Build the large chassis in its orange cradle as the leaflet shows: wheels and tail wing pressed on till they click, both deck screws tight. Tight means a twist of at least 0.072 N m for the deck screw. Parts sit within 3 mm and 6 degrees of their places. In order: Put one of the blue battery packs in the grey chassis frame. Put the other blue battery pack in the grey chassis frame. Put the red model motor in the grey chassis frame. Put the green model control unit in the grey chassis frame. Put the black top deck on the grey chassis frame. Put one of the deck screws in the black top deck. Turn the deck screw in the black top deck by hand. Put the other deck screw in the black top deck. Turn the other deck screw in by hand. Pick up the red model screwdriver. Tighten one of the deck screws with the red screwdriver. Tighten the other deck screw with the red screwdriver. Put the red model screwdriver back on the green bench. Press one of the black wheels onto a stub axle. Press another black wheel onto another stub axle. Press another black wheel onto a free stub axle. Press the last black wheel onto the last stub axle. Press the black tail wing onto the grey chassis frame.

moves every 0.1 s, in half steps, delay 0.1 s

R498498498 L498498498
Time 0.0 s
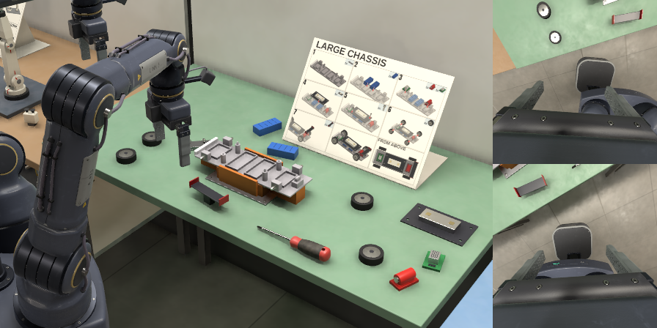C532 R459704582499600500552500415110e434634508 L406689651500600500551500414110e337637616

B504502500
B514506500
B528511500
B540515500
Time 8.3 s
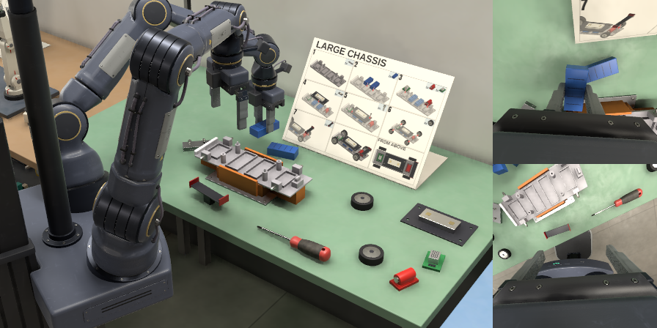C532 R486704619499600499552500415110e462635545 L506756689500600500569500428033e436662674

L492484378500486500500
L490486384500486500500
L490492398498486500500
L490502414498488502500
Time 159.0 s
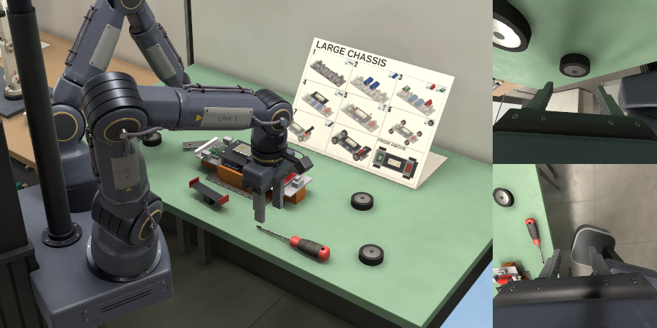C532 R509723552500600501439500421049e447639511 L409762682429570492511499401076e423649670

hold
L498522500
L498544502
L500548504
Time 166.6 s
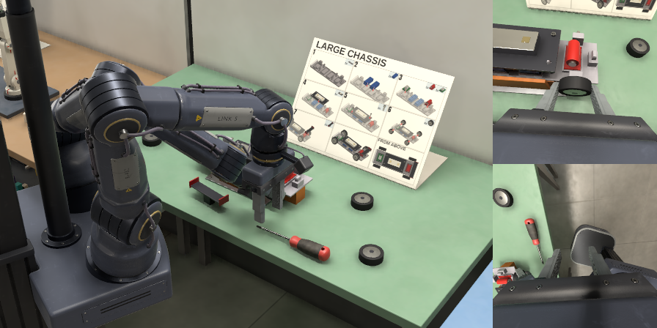C532 R509722552499600500439500421049e447639512 L512761628542572556579501439055e431667581

L498498502
L496498500
hold
L496498500
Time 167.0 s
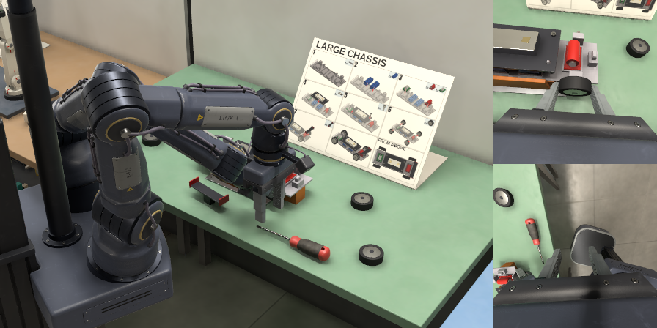C532 R510723553499600500439500421049e447639512 L512762628542571556579501439055e431667580

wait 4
L496498498
hold
L496498498
hold
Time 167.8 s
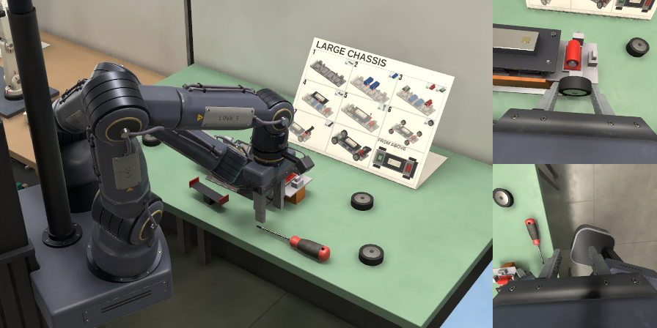C532 R510723552499600500439500421049e447639512 L511762628543571556579501439055e430667580

hold
L498498502
L500496504
L506496510
L508496516
L508496516
hold
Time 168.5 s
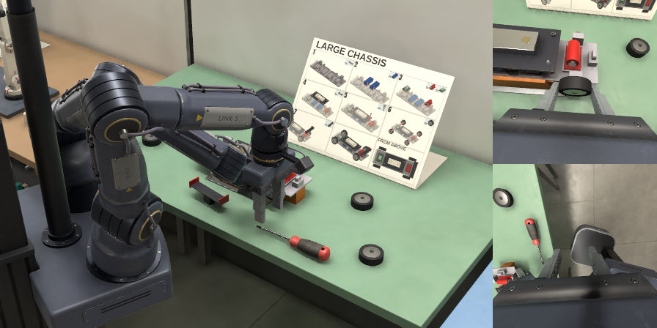C532 R509723552499600500439500421049e447639512 L512761628542571556579501439055e431667580

hold
L502498508
L498498502
L496498498
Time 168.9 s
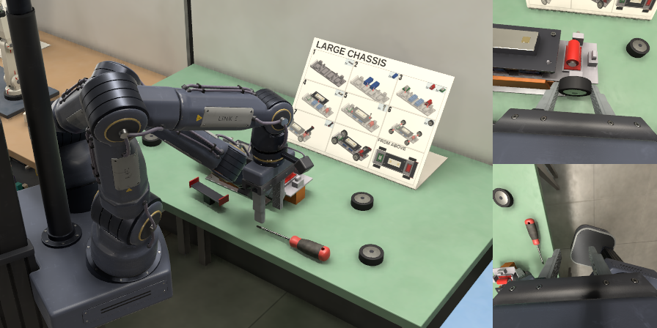C532 R510723552499600500439500421049e447639512 L512761628542571556579501439055e431667581

L494498496
hold
L494498498
hold
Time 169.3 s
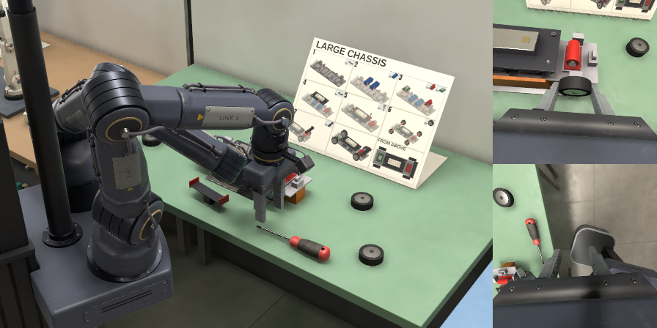C532 R510723552499600500439500421049e447639512 L511762628543571556579501439055e430667580

hold
R496498500 L492498494
L490498492
L492496492
L496498498
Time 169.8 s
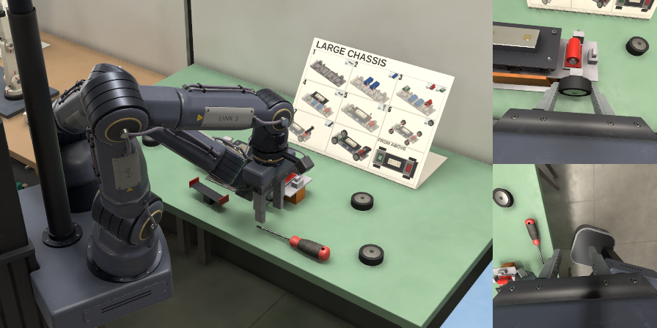C532 R510723552499600500439500421049e447639512 L510761627542571556579501439055e429667579

hold
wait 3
L500498502
hold
hold
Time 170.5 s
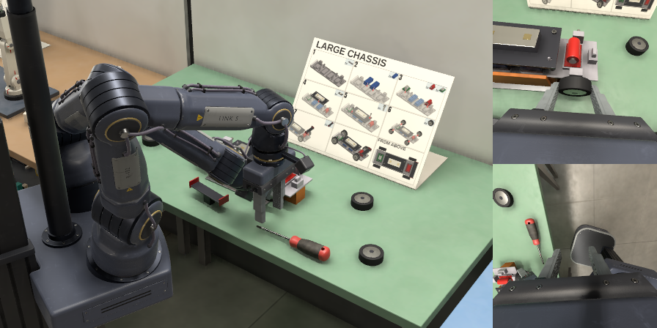C532 R510723552499600500439500421049e447639512 L510761627542571556579501439055e429667579

hold
L502498508
L508498514
L512498518
L510498518
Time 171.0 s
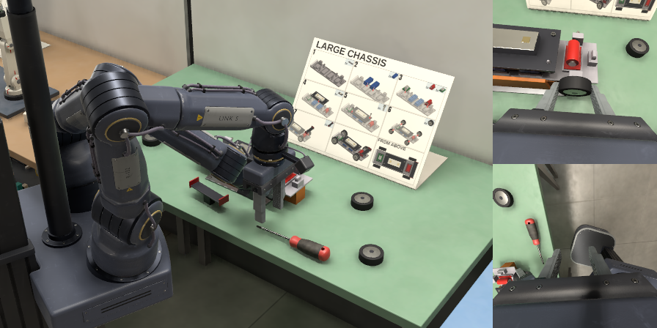C532 R510723552499600500439500421049e447639512 L512762628542571556579501439055e431667580

L510498518
hold
hold
L504498510
L500498504
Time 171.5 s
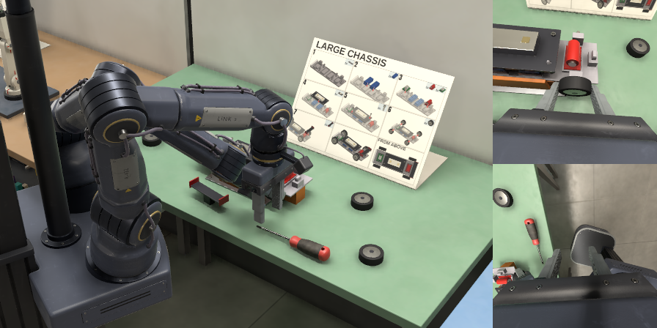C532 R509722552499600500439500421049e447639512 L512761628542572556579501439055e431667581

L496498500
L494498498
hold
hold
